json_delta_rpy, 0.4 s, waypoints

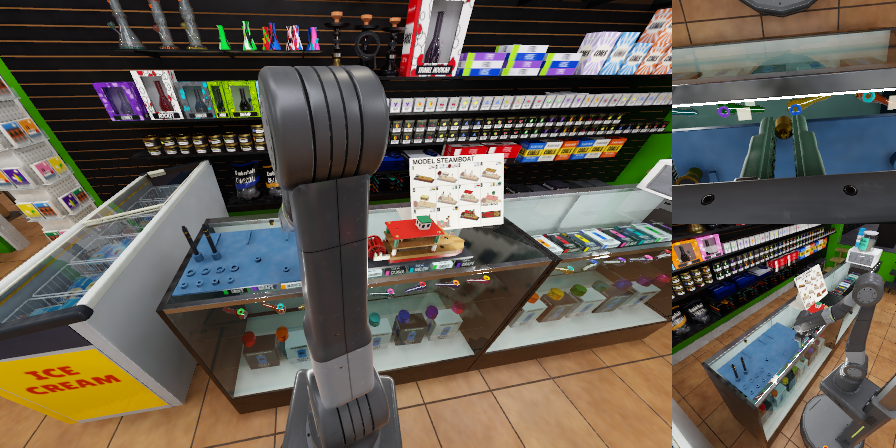R 395 83 41, 0 -1 -100, -22 97 -1, 13. Head 4 36. Camera -82 7 579, 81 6 -59, 7 -100 0

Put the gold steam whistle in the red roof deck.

{"arm": {"position": {"x": 9.0, "y": -17.1, "z": 37.5}, "grip": 0.06}, "head": {"pan": 0.1, "tilt": 0.0}}
